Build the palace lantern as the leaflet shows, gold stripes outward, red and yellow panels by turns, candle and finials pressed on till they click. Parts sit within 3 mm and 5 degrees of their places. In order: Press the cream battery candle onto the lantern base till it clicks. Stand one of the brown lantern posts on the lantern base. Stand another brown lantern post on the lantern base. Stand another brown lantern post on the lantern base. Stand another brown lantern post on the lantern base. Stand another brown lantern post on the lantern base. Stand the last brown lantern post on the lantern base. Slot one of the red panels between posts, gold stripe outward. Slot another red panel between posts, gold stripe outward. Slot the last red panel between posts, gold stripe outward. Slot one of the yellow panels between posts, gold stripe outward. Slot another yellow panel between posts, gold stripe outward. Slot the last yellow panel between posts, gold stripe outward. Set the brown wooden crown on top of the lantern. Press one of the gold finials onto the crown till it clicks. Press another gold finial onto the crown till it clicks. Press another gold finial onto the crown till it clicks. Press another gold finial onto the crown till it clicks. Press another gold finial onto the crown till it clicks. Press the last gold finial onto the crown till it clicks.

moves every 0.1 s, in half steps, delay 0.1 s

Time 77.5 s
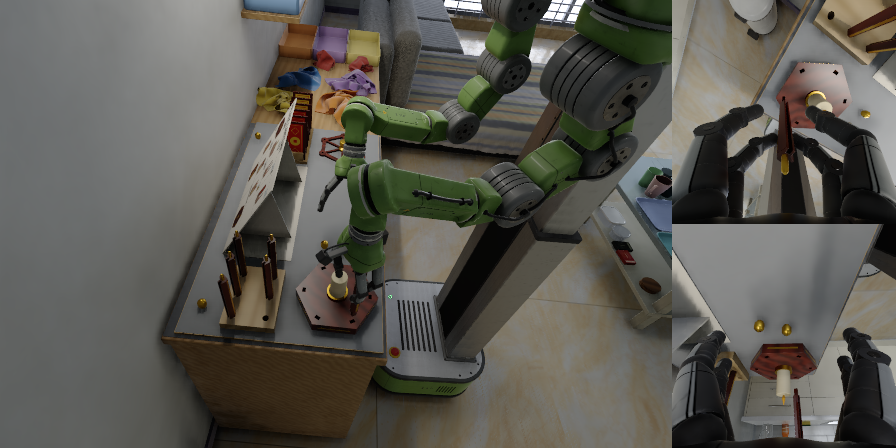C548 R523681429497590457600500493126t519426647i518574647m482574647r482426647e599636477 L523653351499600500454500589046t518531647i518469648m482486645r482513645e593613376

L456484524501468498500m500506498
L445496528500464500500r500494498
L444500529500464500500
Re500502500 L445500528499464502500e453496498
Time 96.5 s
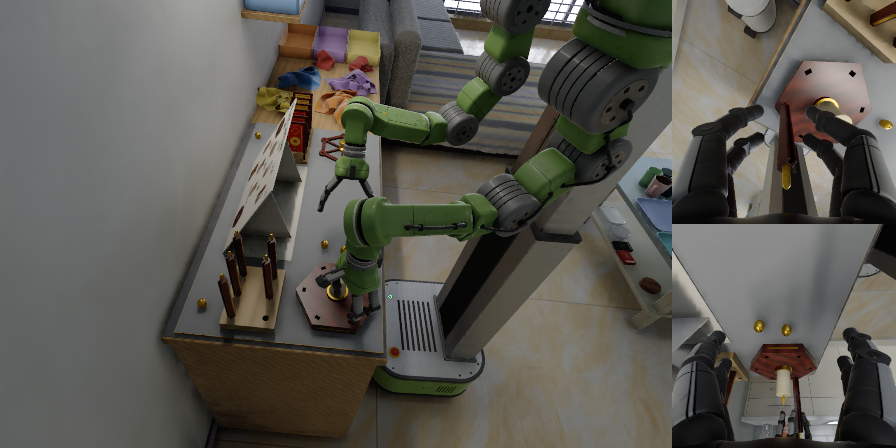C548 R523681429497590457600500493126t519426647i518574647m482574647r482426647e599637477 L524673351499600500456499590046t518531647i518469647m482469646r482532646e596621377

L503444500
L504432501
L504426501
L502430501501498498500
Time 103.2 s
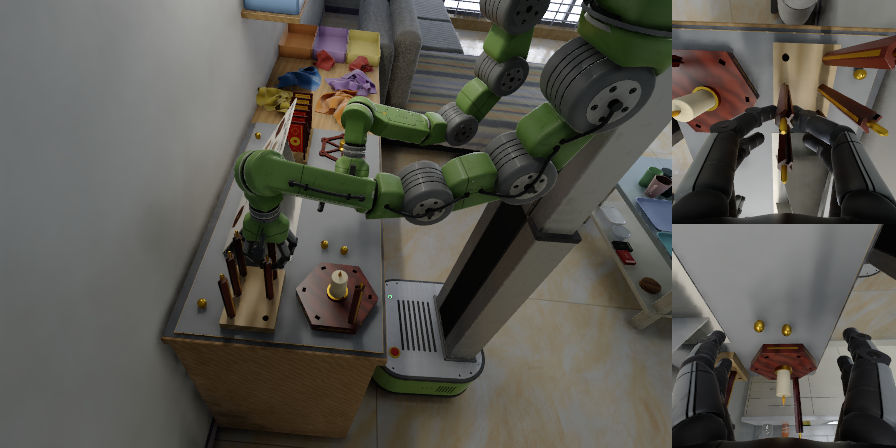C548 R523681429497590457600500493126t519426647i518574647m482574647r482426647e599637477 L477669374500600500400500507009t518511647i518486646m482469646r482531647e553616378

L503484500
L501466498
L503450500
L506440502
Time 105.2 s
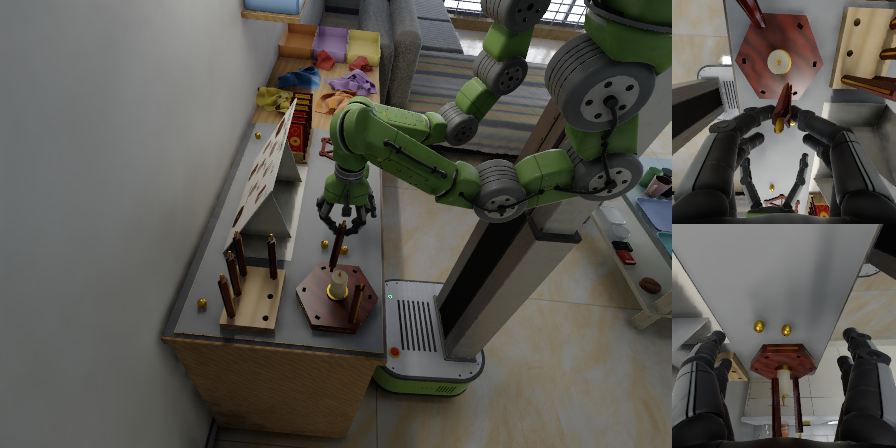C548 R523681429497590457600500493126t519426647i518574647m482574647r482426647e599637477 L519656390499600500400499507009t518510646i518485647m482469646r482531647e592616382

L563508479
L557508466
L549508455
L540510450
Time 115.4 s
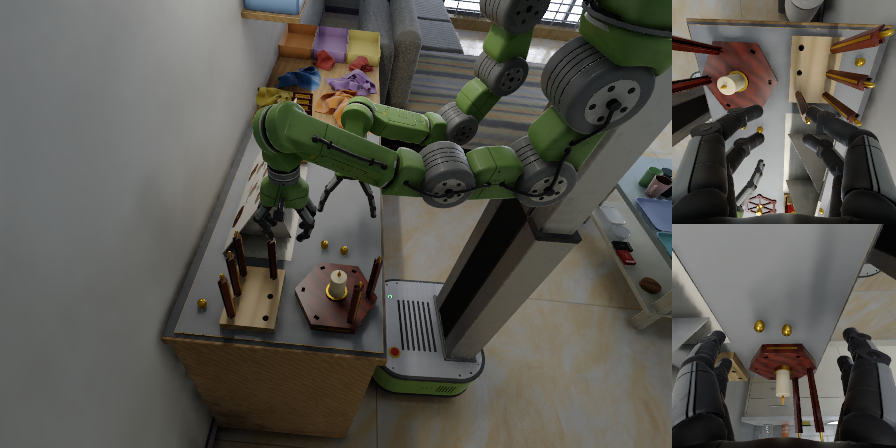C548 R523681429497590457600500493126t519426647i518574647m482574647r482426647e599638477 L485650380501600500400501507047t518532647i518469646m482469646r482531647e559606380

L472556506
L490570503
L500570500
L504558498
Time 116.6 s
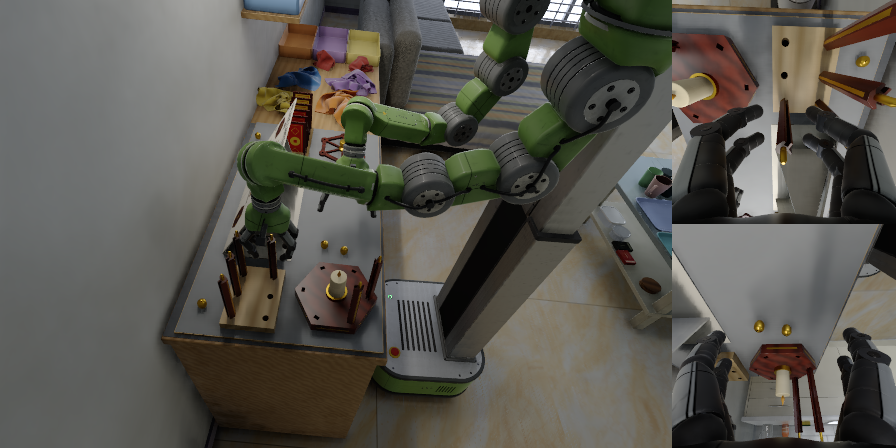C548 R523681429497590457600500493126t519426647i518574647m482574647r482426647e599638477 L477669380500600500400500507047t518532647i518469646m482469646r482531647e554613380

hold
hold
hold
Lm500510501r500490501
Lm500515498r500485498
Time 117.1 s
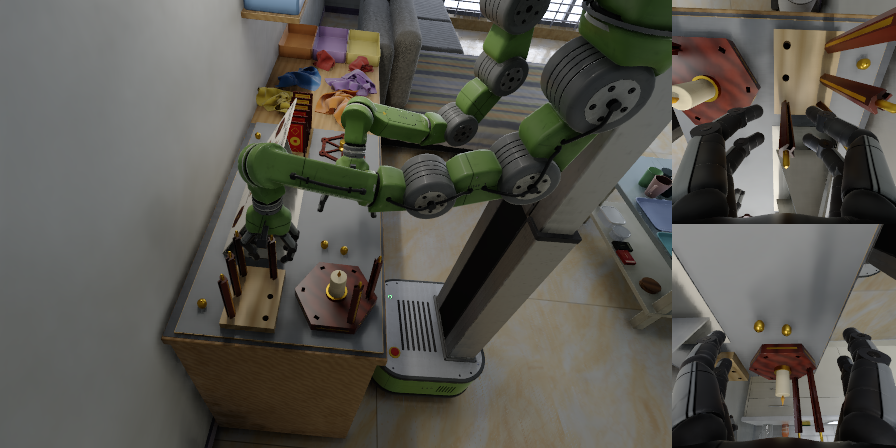C548 R523681429497590457600500493126t519426647i518574647m482574647r482426647e599638477 L478669379500600500400500507047t518532647i518469646m482469646r482531647e554614380

Lm500515498r500485498
Lm500515496r500484496
Lm500514497r500486497
Lm500513497r500486496
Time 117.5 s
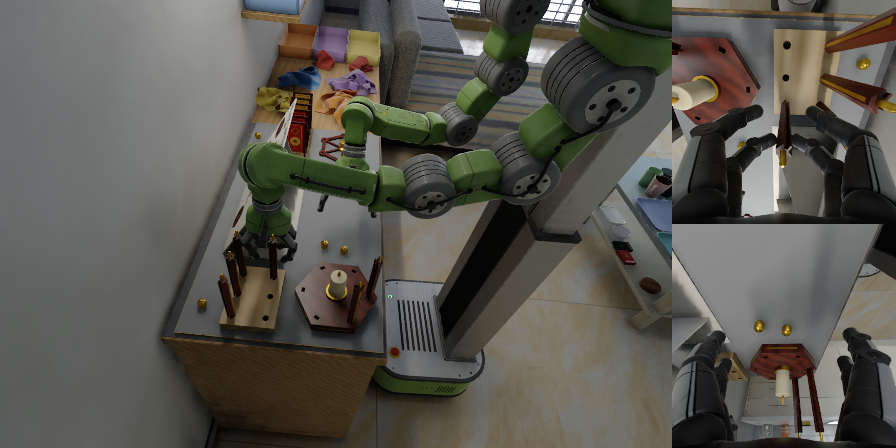C548 R523681429497590457600500493126t519426647i518574647m482574647r482426647e599638477 L478669379500600500400500507047t518532647i518469646m482485644r482514645e554614380

Lm500514496r500486495
Lr500485494
hold
hold
Lm500517492r500483492
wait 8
L502482501
L502464501
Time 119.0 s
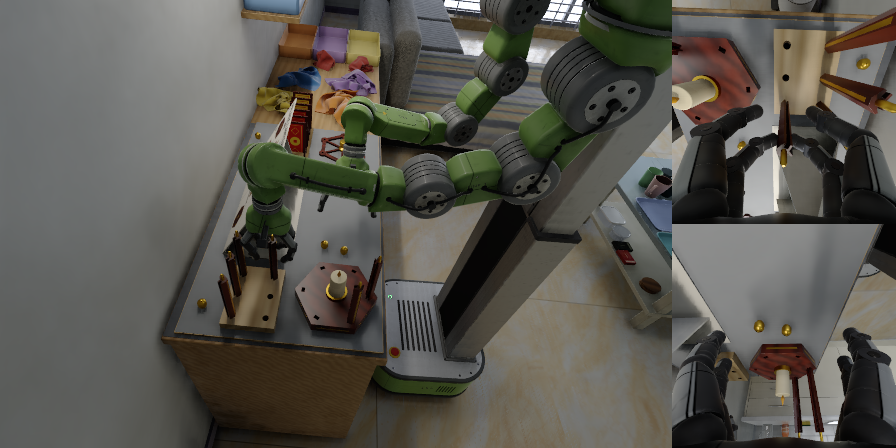C548 R523681429497590457600500493126t519426647i518574647m482574647r482426647e599638477 L478669379500600500400500507047t518531647i518469646m482487645r482513645e554614380

L502442501
L508432503500498500500
L527442508500488500500
L547464515498476499500
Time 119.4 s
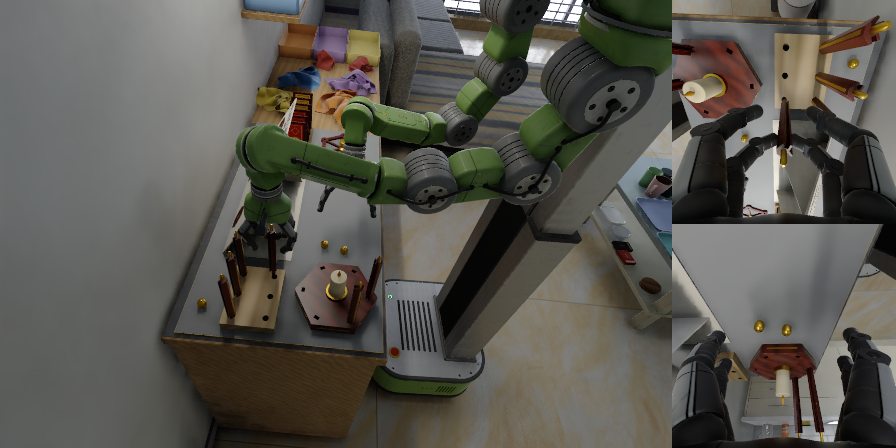C548 R523681429497590457600500493126t519426647i518574647m482574647r482426647e599638477 L478658379499600500400499506047t518531647i518469646m482487645r482513645e554610380

L560482517498468499500
L566492519500466497500
L568500521501466498500
L565506521501466498500
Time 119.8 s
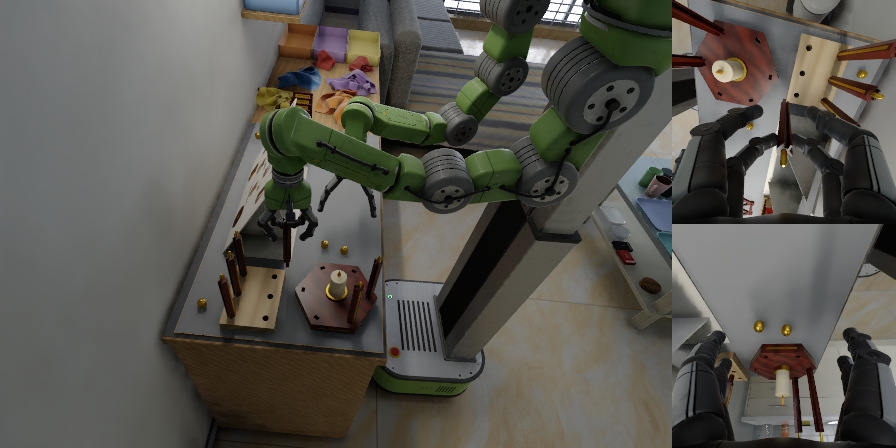C548 R523681429497590457600500493126t519426647i518574647m482574647r482426647e599638477 L489653383499600499401499486047t518531647i518469646m482487645r482513645e564611381

L562508519500464497500e550512504
Re500496500 L557508515500464497500e549502503
Re500500500 L557508512500464497500e550500501
L557508512501466498500e548506500
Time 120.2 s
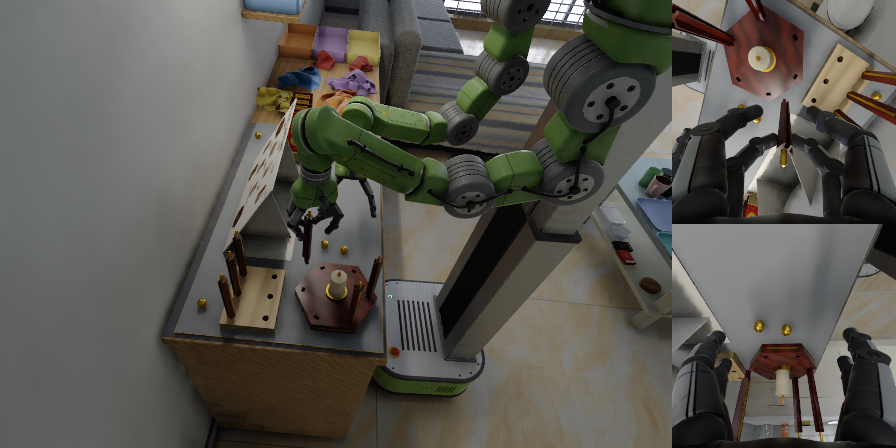C548 R523681429497590457600500493126t519426647i518574647m482574647r482426647e599637477 L502655387499600499408499461047t518531647i518469646m482487645r482513645e576614382

Re498502499 L557506515501466498500e551506500
L558506513500466500500e551506500
L563508507498466499500e557508496
L568512501500468497500e561510494
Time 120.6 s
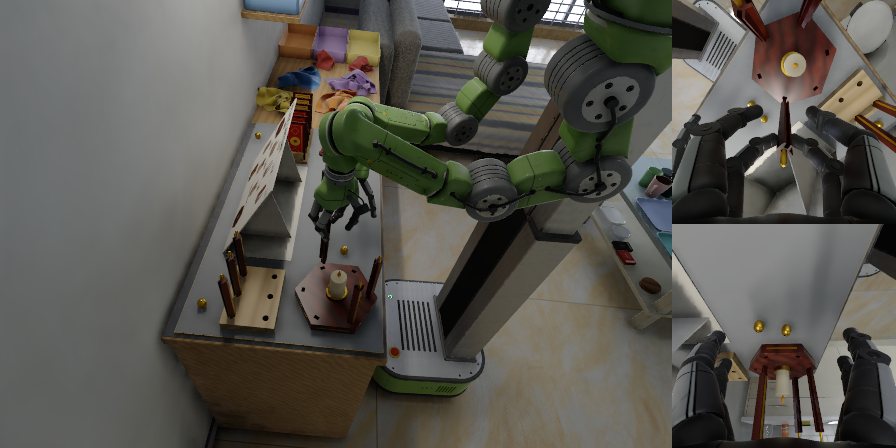C548 R523681429497590457600500493126t519426647i518574647m482574647r482426647e599637477 L514656389499600500421499439047t518531647i518469646m482487645r482513645e588616382

L573514494501470498500e567506492
L572512493501472498500e570502492
L559510493501476498500
L542508495500484497500
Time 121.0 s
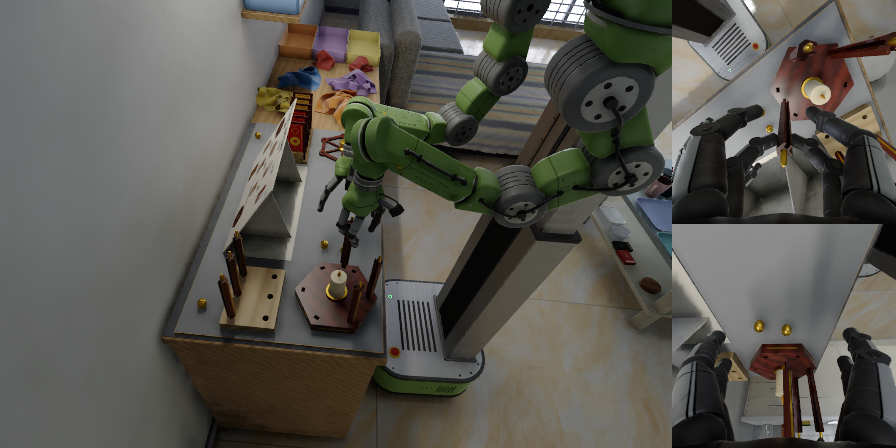C548 R523681429497590457600500493126t519426647i518574647m482574647r482426647e598637477 L528659389499600500437499422047t518531647i518469646m482487645r482513645e602617380

L522506497498492499500
L508502499
hold
L500498500501500498500
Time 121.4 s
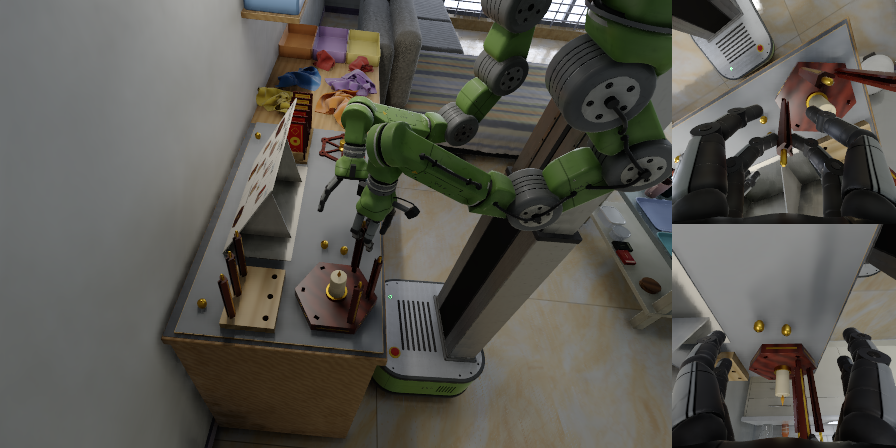C548 R523681429497590457600500493126t519426647i518574647m482574647r482426647e598637477 L534660388500600499443499418047t518531647i518469646m482487645r482513645e608618380

hold
hold
hold
hold
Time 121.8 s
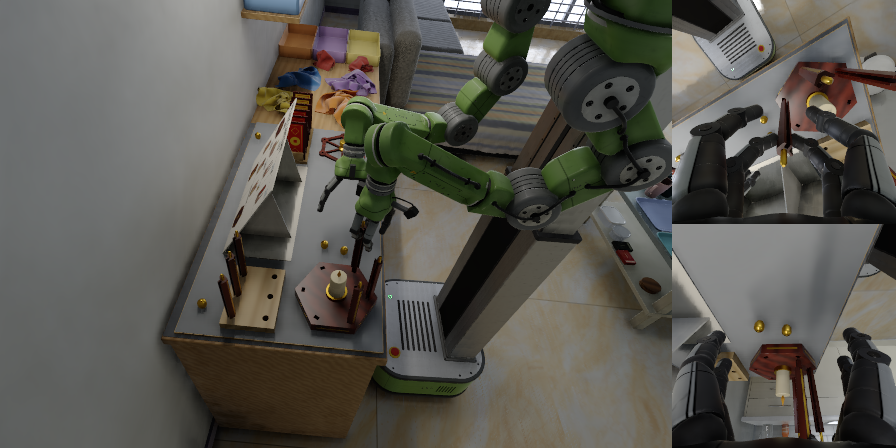C548 R523681429497590457600500493126t519426647i518574647m482574647r482426647e598637477 L533660388501600500443500417047t518531647i518469646m482487645r482513645e607618380

L504500501
L506502502502500501500
L506504502
hold
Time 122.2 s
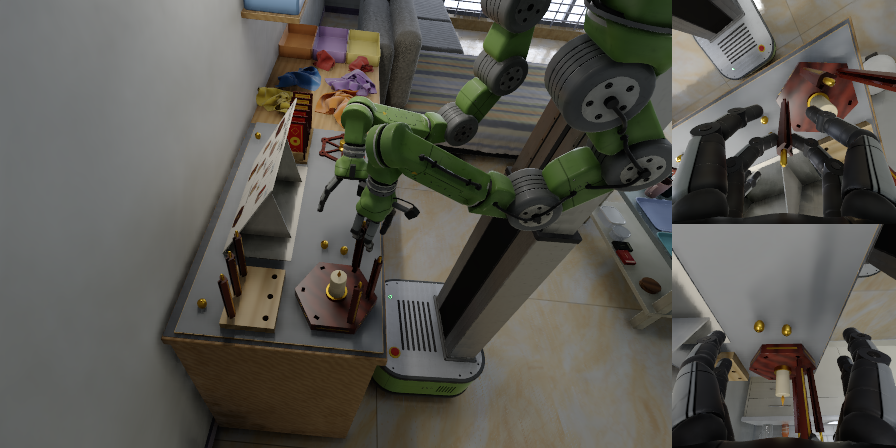C548 R523681429497590457600500493126t519426647i518574647m482574647r482426647e598637477 L534661388500600500443500418047t518531647i518469646m482487645r482513645e608618380

L502500501
L502502501
L503504500
L503504500
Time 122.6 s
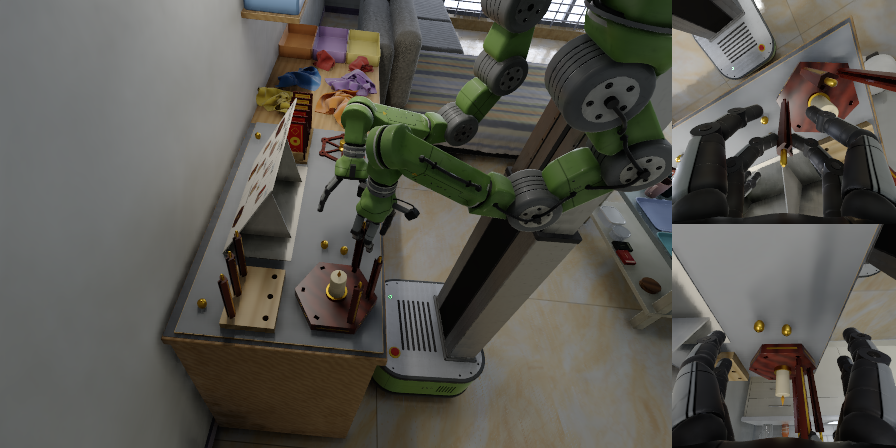C548 R523681429497590457600500493126t519426647i518574647m482574647r482426647e598637477 L534661388500600501443501417047t518531647i518469646m482487645r482513645e608619380

hold
L502500501
L502502501
hold
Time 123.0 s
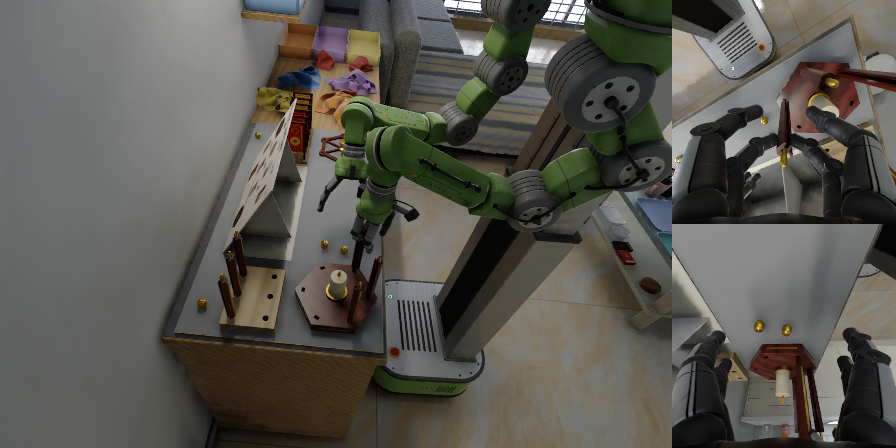C548 R523681429497590457600500493126t519426647i518574647m482574647r482426647e598637477 L534662388500600501443501418047t518531647i518469646m482487645r482513645e608619380

L501504498
L501504498
L502504501
L503504502
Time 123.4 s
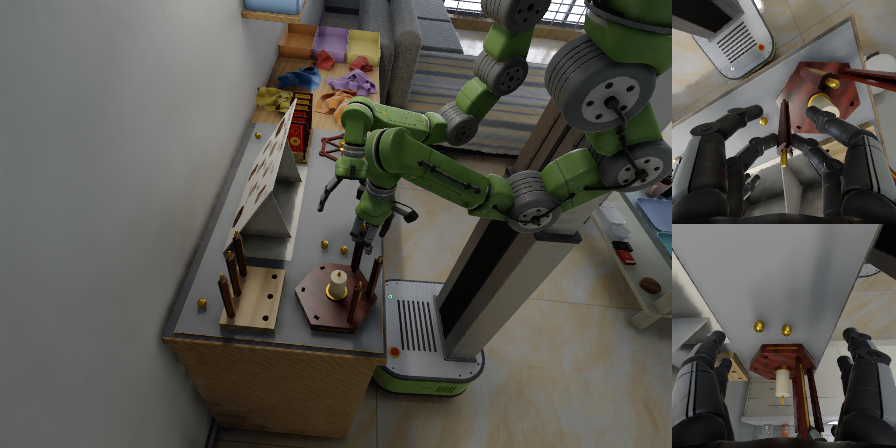C548 R523681429497590457600500493126t519426647i518574647m482574647r482426647e598637477 L534663388500600501443500418047t518531647i518469646m482487645r482513645e608620380

L503506502
L503508500
L503510500500500500500
L503512500
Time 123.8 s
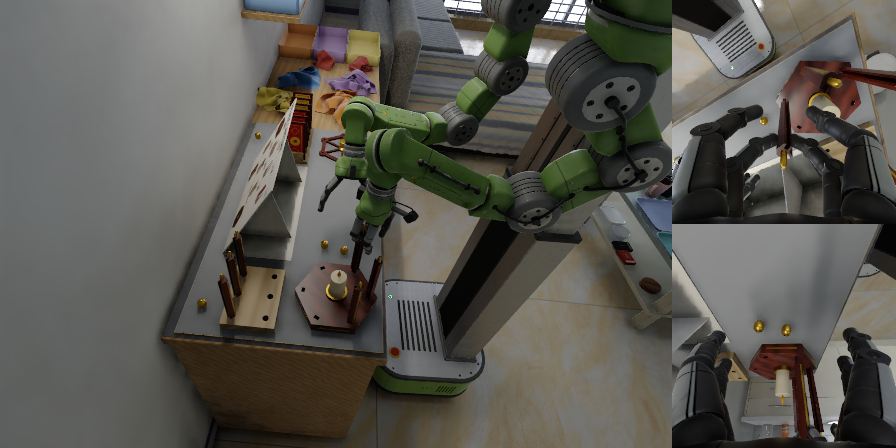C548 R523681430497590457600500493126t519426647i518574647m482574647r482426647e598637477 L534663388499600501443500418047t518531647i518469646m482487644r482513644e608620380

L503514500
L501510498
L503506500
L503504500
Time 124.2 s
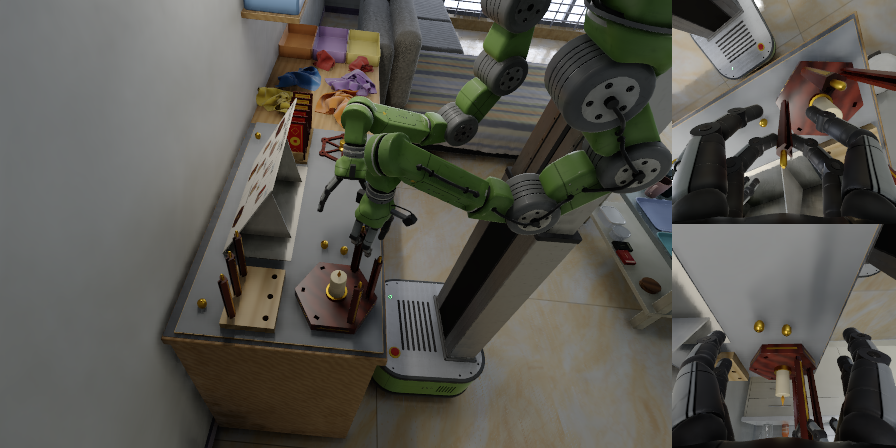C548 R523681429497590457600500493126t519426647i518574647m482574647r482426647e598637477 L534665388500600501443500418047t518531647i518469646m482487645r482512644e609621380

L504504501
L504506501
L503506502
L502508501
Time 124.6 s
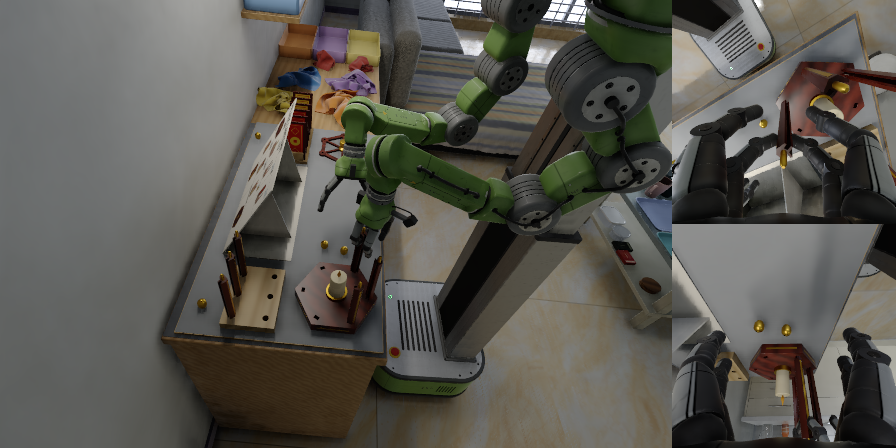C548 R523681429497590457600500493126t519426647i518574647m482574647r482426647e598637477 L534666388500600501443500418047t518531647i518469646m482487645r482512644e609622380

L501508498
L501506498
L503506500
L504508501
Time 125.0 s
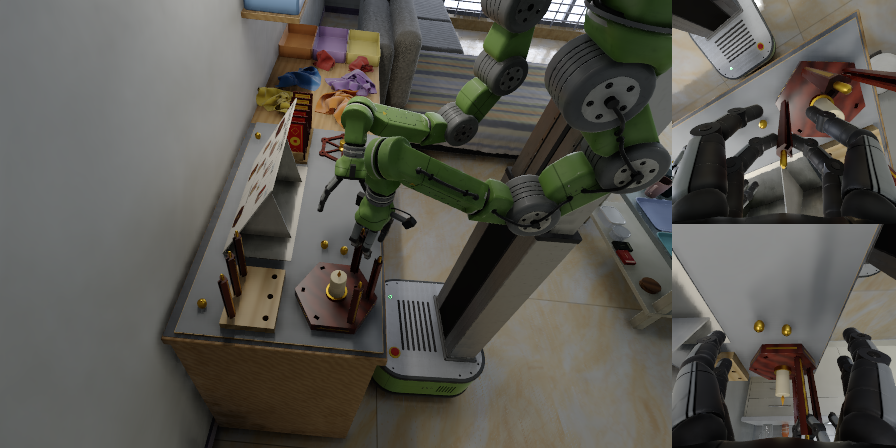C548 R523681429497590457600500493126t519426647i518574647m482574647r482426647e598637477 L534667388500600501443500418047t518531647i518469646m482487645r482512644e609622380

L504508501
hold
hold
Lm500496499r500504499
Lm500491499r500508498
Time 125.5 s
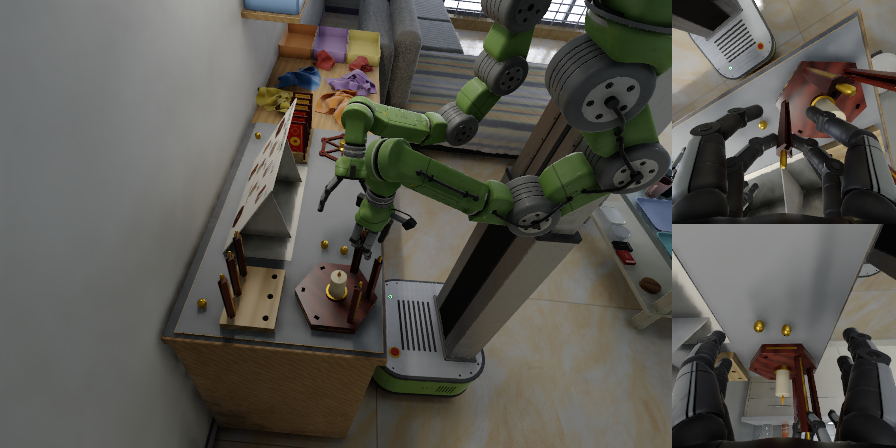C548 R523681429497590457600500493126t519426647i518574647m482574647r482426647e598637477 L534668388499600501443500418047t518531647i518469646m482487645r482512644e609623380

Lm500492498r500508498
Lm500491498r500509498
Lm500486501r500515502
Lm500489503r500512503
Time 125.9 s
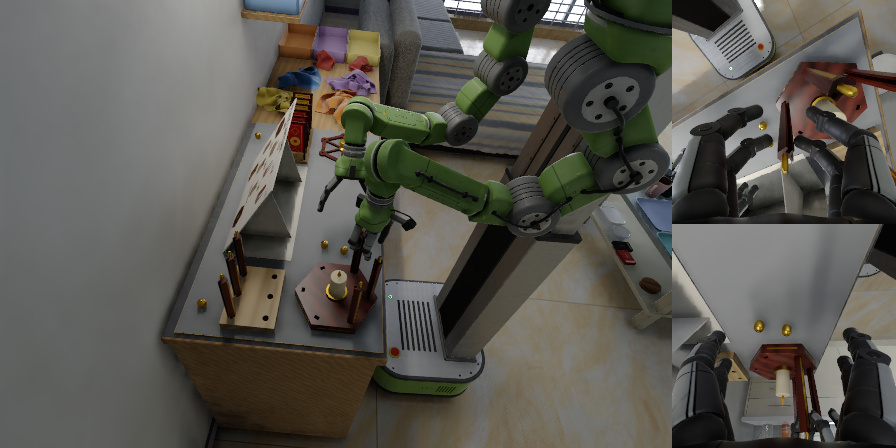C548 R523681429497590457600500493126t519426647i518574647m482574647r482426647e598637477 L534669388500600501443500418047t518531647i518469646m482478642r482522642e609623380

Lm500494503r500507503
Lm500498502r500502502
Lr500500502
Lm500500501
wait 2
L502482501
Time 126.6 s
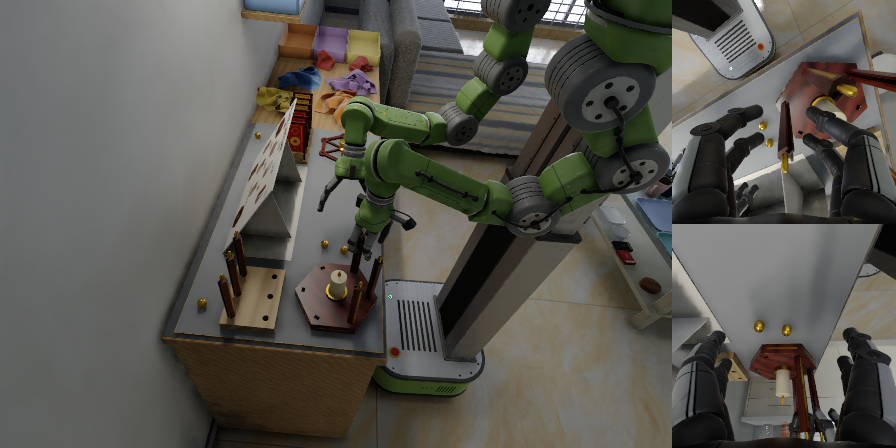C548 R523681429497590457600500493126t519426647i518574647m482574647r482426647e598637477 L534669388500600501443500418047t518531647i518469646m482468646r482531647e609623380

L502464501
L500444503
L496432502
L482436496500506500500
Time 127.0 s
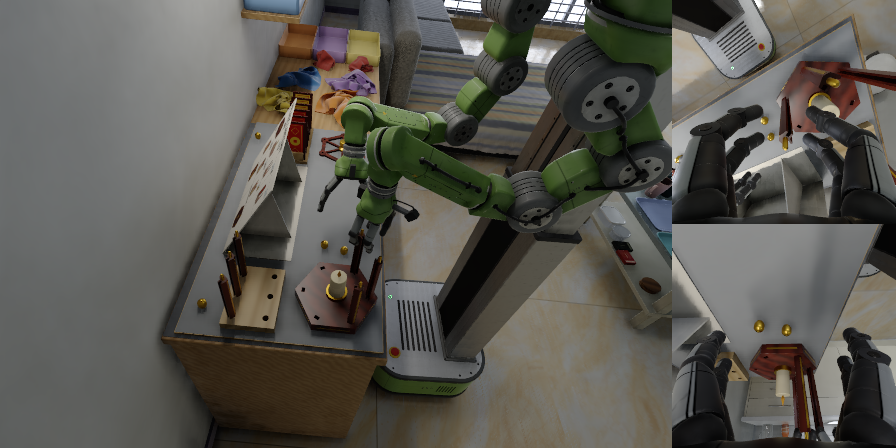C548 R523681429497590457600500493126t519426647i518574647m482574647r482426647e598637477 L534660388500600501444500417047t518531647i518469646m482469646r482531647e608620380

L469450491500514500500
L453470488500520500500
L440484486498526499500
L430494482498528499500
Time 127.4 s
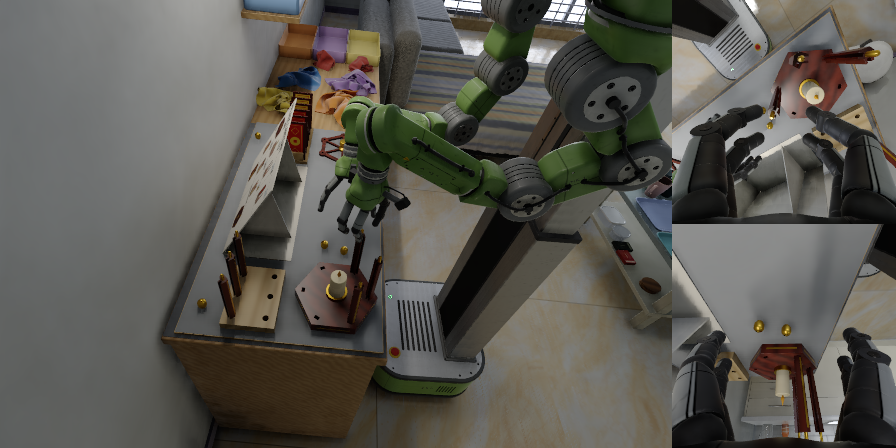C548 R523681429497590457600500493126t519426647i518574647m482574647r482426647e598637477 L526651386500600501435501424047t518531647i518469646m482469646r482531647e601613381

L424496483499528502500
L424498483500528503500
L426498484500530503500
L426498487499530502500
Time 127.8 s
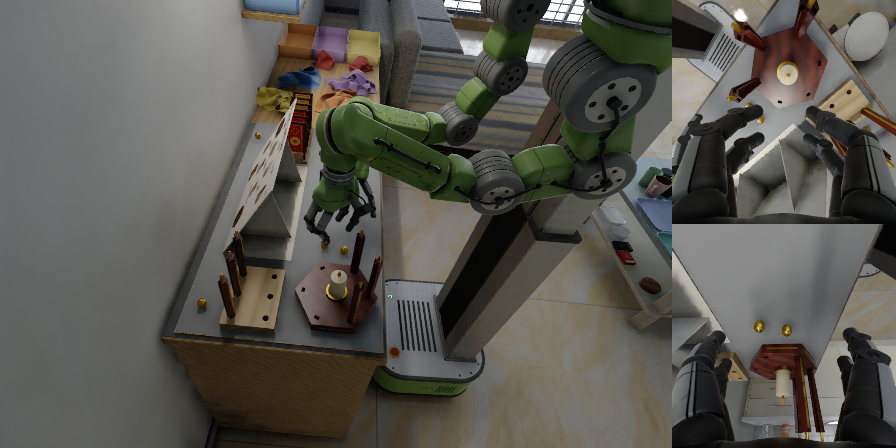C548 R523681429497590457600500493126t519426647i518574647m482574647r482426647e598637477 L510651383501600500420501440047t518531647i518469646m482469646r482531647e585610381

L429496490498528503500
L429496492499528504500
L430498498500528503500
L432500499500528503500
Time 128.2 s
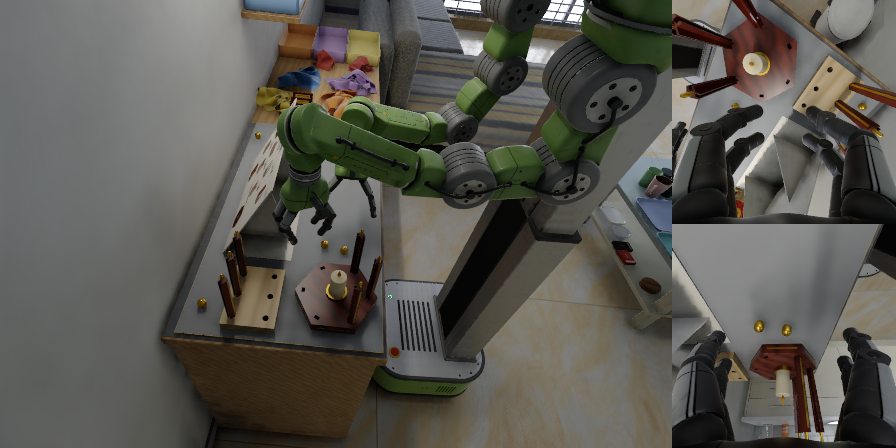C548 R523681429497590457600500493126t519426647i518574647m482574647r482426647e599637477 L494650380501600500409501458047t518531647i518469646m482469646r482531647e570606380

L433500498500528503500
L432500499500528503500
L429498502500528503500
L428498504499528504500
